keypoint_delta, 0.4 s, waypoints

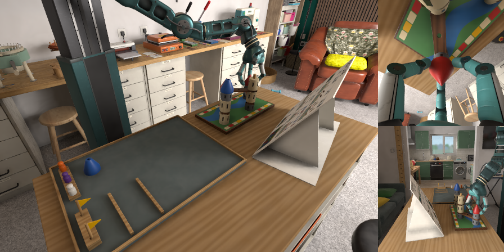R 280 366 922, 0 100 0, -74 0 67, 44, tips 0 -30 152, 28 16 152, -25 14 152. Base. Camera 470, -1 56 83, 100 2 0

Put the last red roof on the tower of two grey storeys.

R500501500506500495494500505t500495500i504502500m496502500
